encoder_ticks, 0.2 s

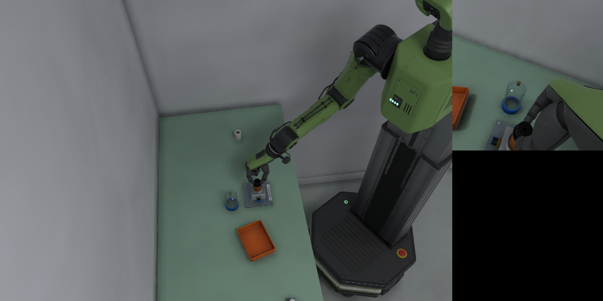R joints -11 19 106 -59 53, 443 -278 104, 16 20 -97, 78 -63 0, 11, tips 15 28 125, 16 65 126, 6 44 74, -10 40 66. Torso joints 854. Camera 966 388 1478, -30 -50 -81, -80 60 -7
1923,2261,3255,1378,2655,11,15,28,125,16,65,126,6,44,74,-10,40,66,854

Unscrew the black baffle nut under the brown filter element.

1922,2261,3255,1378,2656,0,17,49,118,19,39,117,6,44,71,-10,40,63,854
